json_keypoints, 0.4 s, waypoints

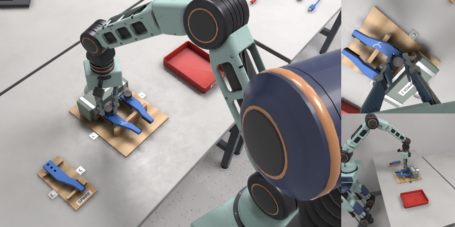R 546 155 939, 0 0 -100, 32 95 0, 24. Base. Camera -110 398 1845, 48 -35 -81, -53 -84 5
{"arm": {"points": [545.5, 155.2, 1058.9, 538.9, 134.7, 938.8, 553.1, 176.2, 938.9]}, "base": [0.0, 0.0, 0.000]}

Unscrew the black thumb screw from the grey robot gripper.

{"arm": {"points": [545.9, 155.6, 1057.9, 554.7, 139.7, 938.0, 537.6, 170.3, 937.8]}}
